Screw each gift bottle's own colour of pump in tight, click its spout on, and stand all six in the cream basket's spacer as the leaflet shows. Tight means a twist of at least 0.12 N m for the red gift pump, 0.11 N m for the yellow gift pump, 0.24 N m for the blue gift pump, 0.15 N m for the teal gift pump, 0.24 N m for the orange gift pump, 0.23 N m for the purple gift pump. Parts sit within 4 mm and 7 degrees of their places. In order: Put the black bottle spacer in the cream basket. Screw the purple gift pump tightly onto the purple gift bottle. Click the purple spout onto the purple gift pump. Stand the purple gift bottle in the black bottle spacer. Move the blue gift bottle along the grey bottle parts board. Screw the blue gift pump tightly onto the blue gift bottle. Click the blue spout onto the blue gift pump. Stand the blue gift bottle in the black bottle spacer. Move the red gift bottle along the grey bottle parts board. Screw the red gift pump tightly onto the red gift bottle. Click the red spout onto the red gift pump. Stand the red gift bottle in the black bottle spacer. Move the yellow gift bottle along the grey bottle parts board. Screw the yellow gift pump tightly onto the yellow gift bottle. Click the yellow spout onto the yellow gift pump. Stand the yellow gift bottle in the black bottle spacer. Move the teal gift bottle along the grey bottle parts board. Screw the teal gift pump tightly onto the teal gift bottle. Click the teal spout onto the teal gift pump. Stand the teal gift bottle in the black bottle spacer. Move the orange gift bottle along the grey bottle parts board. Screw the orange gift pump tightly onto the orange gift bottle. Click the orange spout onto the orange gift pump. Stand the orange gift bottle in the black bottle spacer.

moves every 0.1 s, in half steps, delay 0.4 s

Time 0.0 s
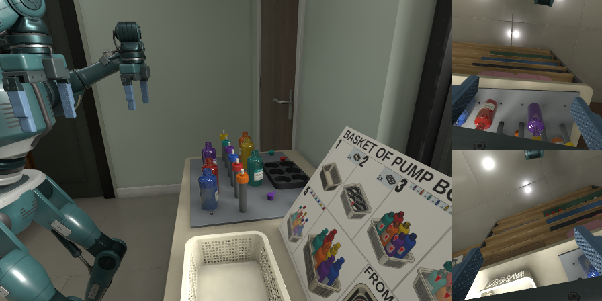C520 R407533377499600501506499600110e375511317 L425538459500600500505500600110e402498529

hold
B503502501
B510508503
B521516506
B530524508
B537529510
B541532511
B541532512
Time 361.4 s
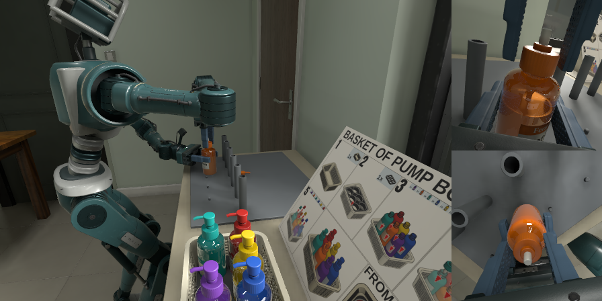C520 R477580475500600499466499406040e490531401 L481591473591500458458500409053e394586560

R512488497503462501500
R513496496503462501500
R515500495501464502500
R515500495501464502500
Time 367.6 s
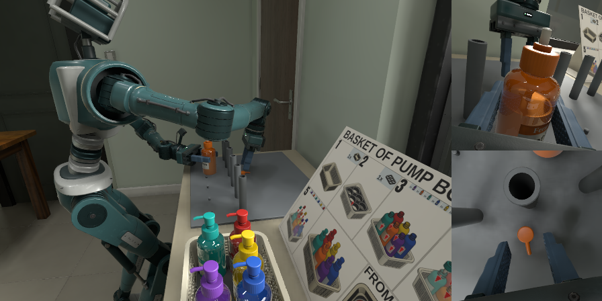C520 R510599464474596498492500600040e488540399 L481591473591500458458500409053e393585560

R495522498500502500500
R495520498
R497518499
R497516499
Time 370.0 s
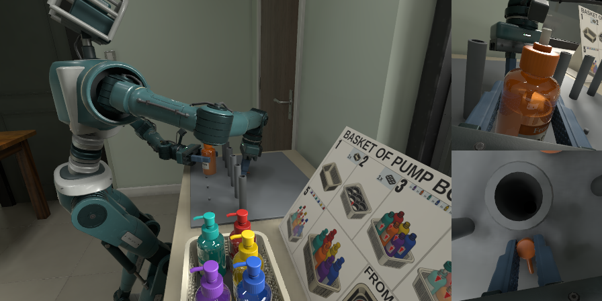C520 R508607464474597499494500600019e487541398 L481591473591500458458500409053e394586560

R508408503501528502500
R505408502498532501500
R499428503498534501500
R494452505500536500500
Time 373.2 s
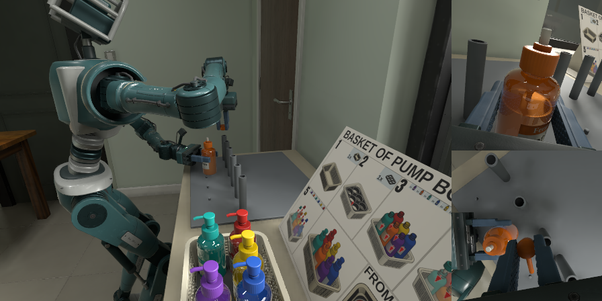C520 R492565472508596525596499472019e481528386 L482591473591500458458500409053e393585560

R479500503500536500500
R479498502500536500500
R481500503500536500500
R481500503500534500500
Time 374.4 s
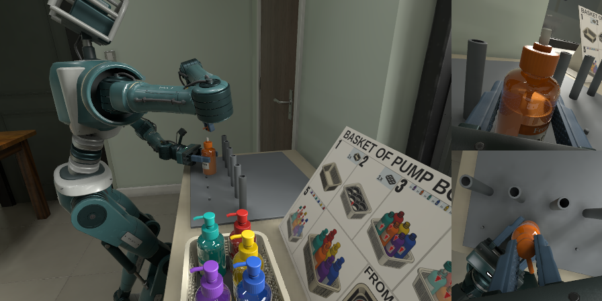C520 R480567474523596513552499415019e488528396 L482591473591500458458500409053e394586560

hold
hold
R502502499
R501502497
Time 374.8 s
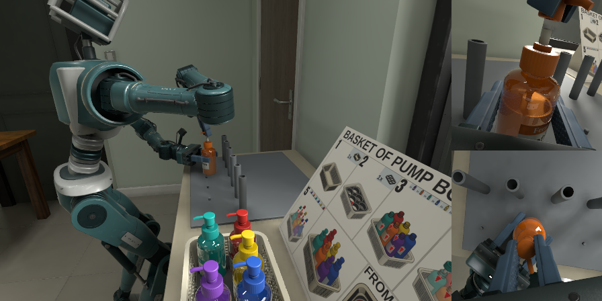C520 R477571475524596512546499411019e489529399 L481591473591500458458500409053e394586560

R501506497
R499508498
R500508500
R501508502
R501508502
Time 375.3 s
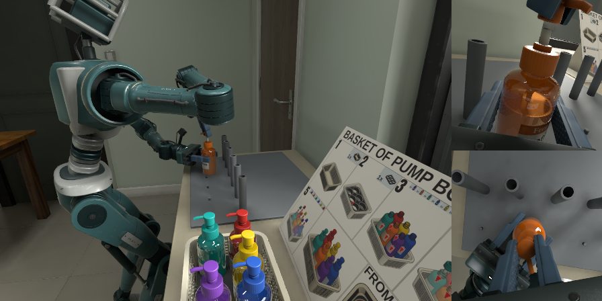C520 R478571475524596512546499411019e489529398 L482591473591500458458500409053e394586560

R500510500
R502512499
R502510499
R502508499
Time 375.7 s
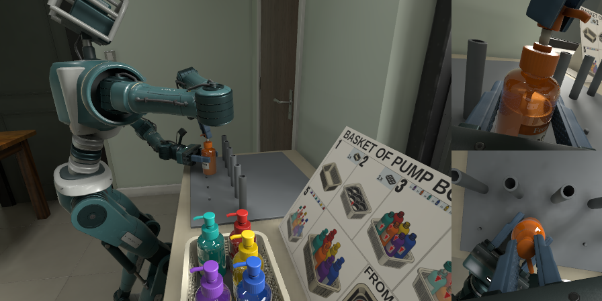C520 R477573475524596512546499411019e489530398 L482591473591500458458500409053e394586560

R500508500
R500508500
R502508499
R502510499
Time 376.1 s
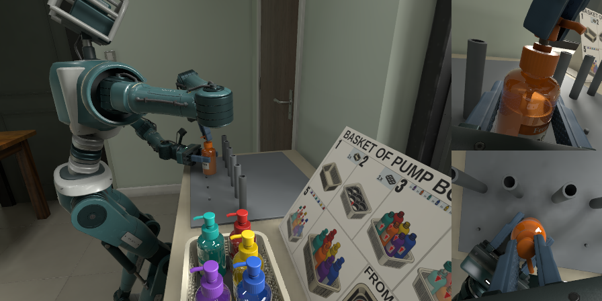C520 R477575475524596512546499411019e488531398 L482591473591501458458500409053e394585560

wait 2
R502504499
R500500500
R500496500
R500494500
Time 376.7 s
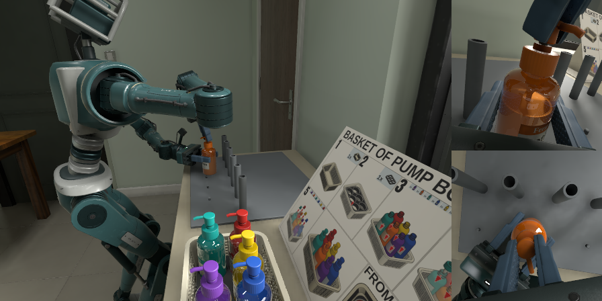C520 R477575475524596512546500411019e488531397 L482591473591501458458499409053e394585560

hold
R503494501
hold
hold
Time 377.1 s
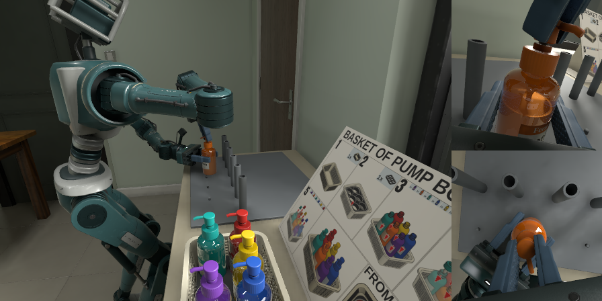C520 R477575475524596512546499411019e489531398 L482591473591500458458500409053e394586560

R500496500
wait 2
R500498500
R500500500500500500523
hold
R500500500
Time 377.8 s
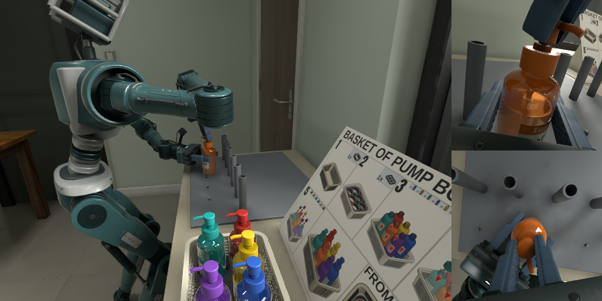C520 R477575475524596512546499411019e489531398 L482591473591500458458499409053e394585560

hold
R500502500
hold
R500502500
R498506501498500505500
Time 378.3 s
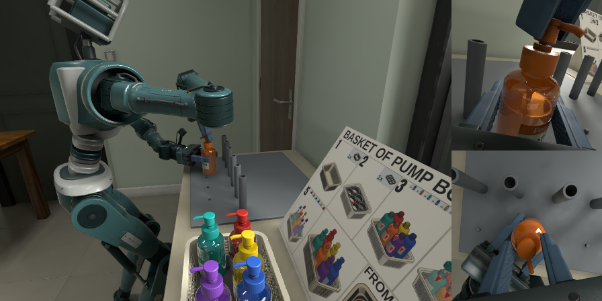C520 R478575475524596512546499411037e489531398 L481591473591500458458500409053e393586560

R497512499495500512500
R499520498491502518500e503500505
R499526498488502521500
R500524500488500521500
R500520500491500518500
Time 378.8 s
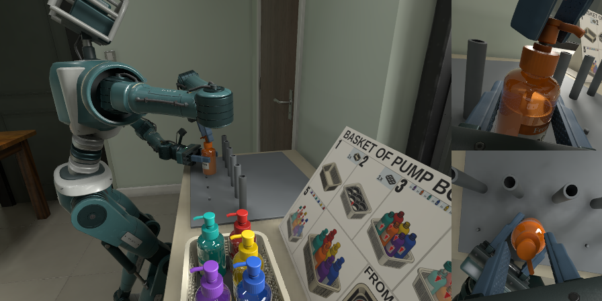C520 R478575475522597511546500411042e489531398 L481591473591500458458500409053e394586560

R499514498493500512500
R499510498495500509500
hold
R500502500
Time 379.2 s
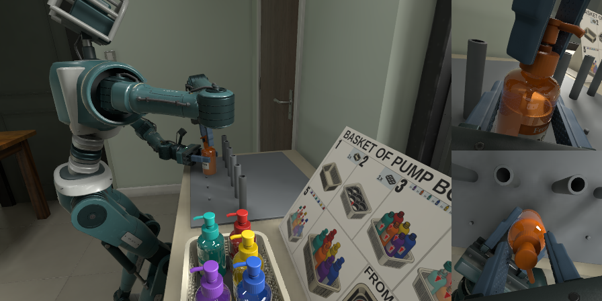C520 R477580475508600504546500411042e489532400 L481591473591500458458500409053e393586560

hold
hold
R500500500500500500460
R500500500500500500460
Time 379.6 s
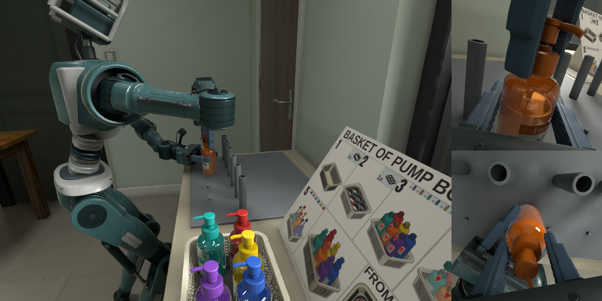C520 R477582474501600500546500411042e490533401 L481591473591500458458500409053e394586560

R500500500500500500463
hold
hold
hold
L500498500500500500527
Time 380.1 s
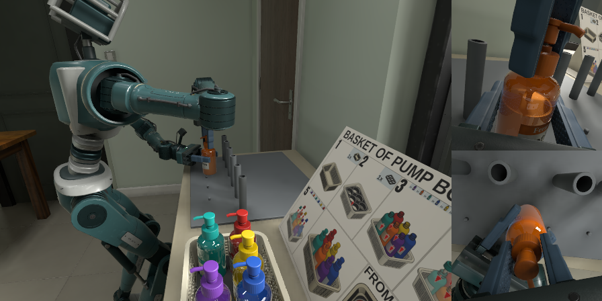C520 R477582475501600500546500411031e490533401 L481591473591500458458500409053e394586560

hold
R501500502
hold
hold
hold
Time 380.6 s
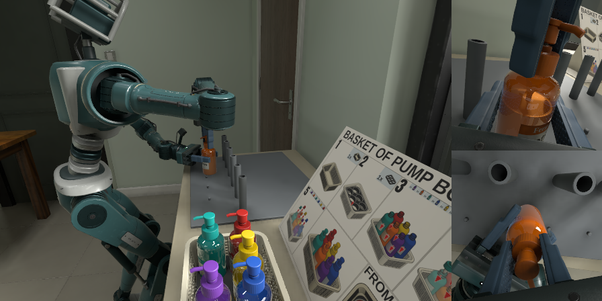C520 R477582475501600500546500411031e490533401 L482591473591500458458500409053e394586560

R500494500
R500482500
R499464498
R499446498
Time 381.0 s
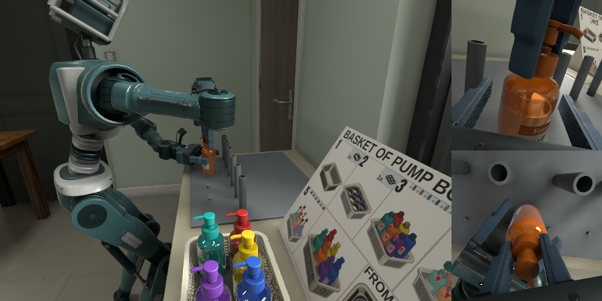C520 R477582475501600500546500411031e490533401 L481591473591500458458500409080e394585560

R500432500498502501500
R502418499
R502414495500504500500
R501410488500506500500e500458500
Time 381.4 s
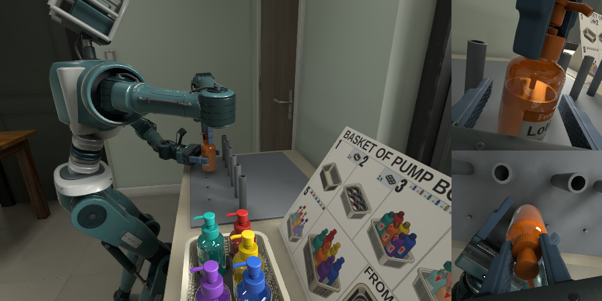C520 R477577474501600500546500411031e490532401 L482591473591500458458500409080e394585560

R500426469500506500500e488454475
R500458437500508500500
R498484414500508500500
R497494408500508500500
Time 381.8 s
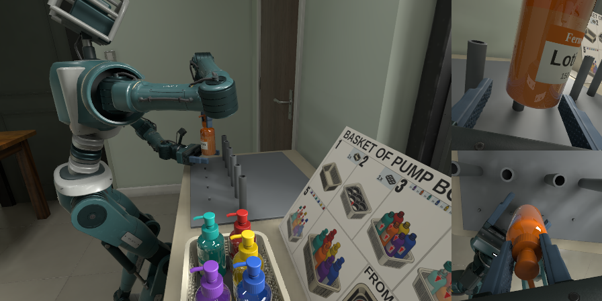C520 R477560473501600500544500410031e491526403 L482591473591500458458500409080e394585560

R495498409498506501500 L500500500
R495500409498506501500
R495500409500508500500
R498498405500508500500
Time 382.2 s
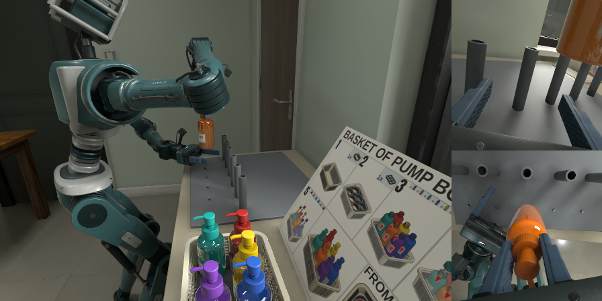C520 R477552460501600500539500408031e485521392 L482591473591500458458500409080e393585560

R500494404498506501500e406518435
R505490406498506501500
R510488411500506500500e407506456
R512484407499506498500e401486462 Le496498497
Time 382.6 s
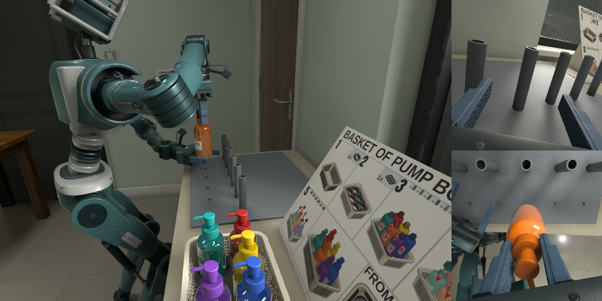C520 R476552443501600500534500406031e468523373 L482591473591500458458500409080e393585560

R512482407499506498500e399470472
R513482409498506501500e405460480
R512482412498504501500e412452490
R512482412499504498500e415444499
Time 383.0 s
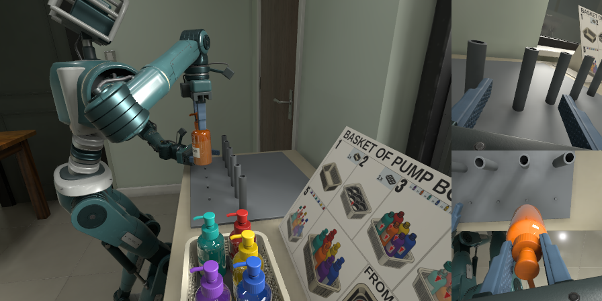C520 R477550420500600500529500404031e447525361 L482591473591500458458500409080e394586560

R510482408499506498500e420438506
R510482411e440450509
R510482408500504500500
R510484411498506501500
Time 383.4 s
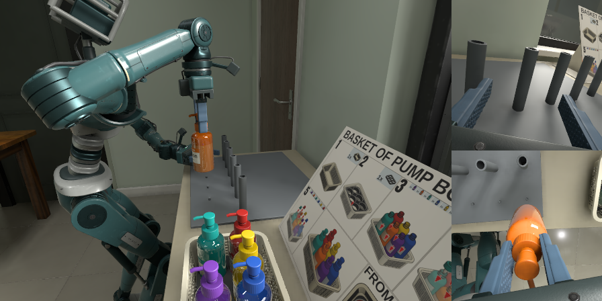C520 R479546400500600500526500403031e427518356 L482591473591500458458500409080e393586560

R510486411498506501500
R510488408499506498500
R510492408499508498500
R509496409498508501500e496480506
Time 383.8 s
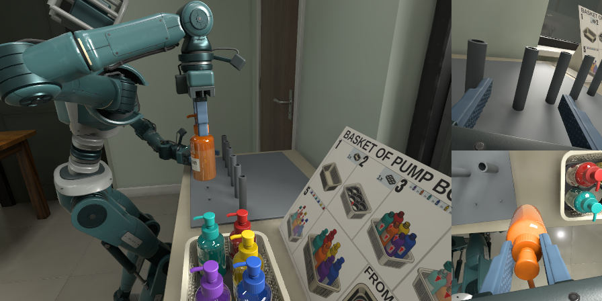C520 R481543381501600500522500403031e414508358 L482591473591500458458500409080e393586560

R510500411498508501500
R511500410500510500500
R511502410500510500500
R512508412498508501500
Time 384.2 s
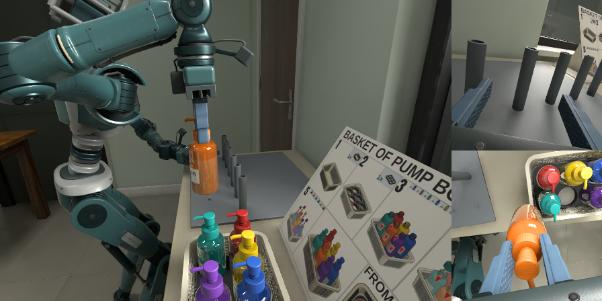C520 R483541361501600500517500401031e411507358 L482591473591500458458500409080e393586560

R512530429497506499500
R510560462
R507580488
R504584500
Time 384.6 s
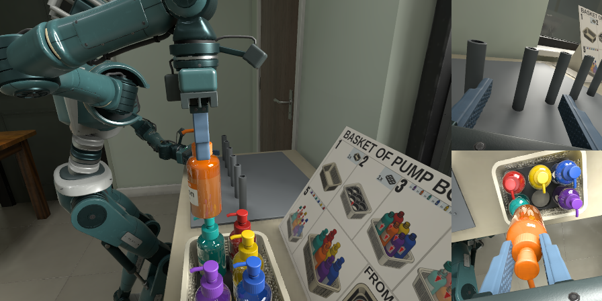C520 R485541342500600500510500401031e414505359 L482591473591500458458500409080e393586560

R501578502
R498568501
R497556499e496522495
R497546499
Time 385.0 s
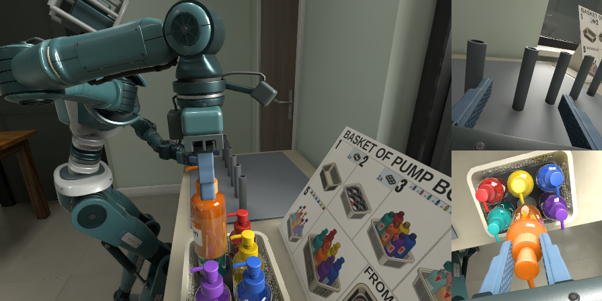C520 R487554334501600499509499400031e416508358 L482591473591500458458500409080e393586560

R500536500
R500526500
R500514500
R500504500
